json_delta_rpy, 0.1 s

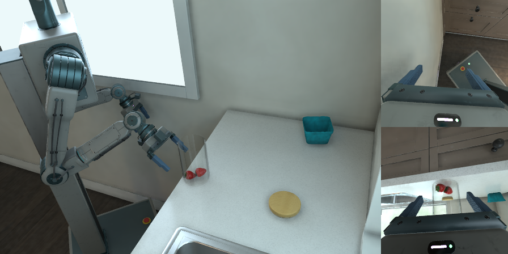R 349 -360 982, 49 -63 -60, 79 62 0, 110. L 307 199 811, 35 -26 -90, -67 -74 -5, 110. Camera 171 -1330 1798, 20 79 -57, 94 -33 -12

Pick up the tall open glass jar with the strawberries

{"right": {"position": {"x": 6.9, "y": -8.7, "z": 1.2}, "rotation": {"roll": -1.3, "pitch": -1.1, "yaw": 0.0}}}
